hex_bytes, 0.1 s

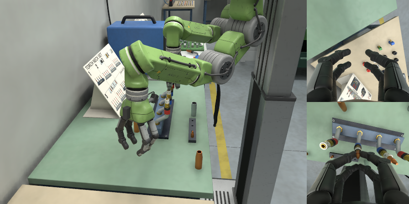R 74 466 1070, 0 100 0, -8 0 100, 6, tips 19 -10 146, 18 12 146, -18 6 145, -18 -5 145. L -59 451 617, -5 100 -6, 79 0 -61, 34, tips 18 25 147, 18 -25 146, -18 -25 146, -18 25 146. Base. Camera 652, -1 45 89, 100 3 0

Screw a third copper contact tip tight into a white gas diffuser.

7FD7EE8017EF80793AFEE800800800800800800800800800800800800800800800800800800BA3800800800800800800800800800800800800800800800
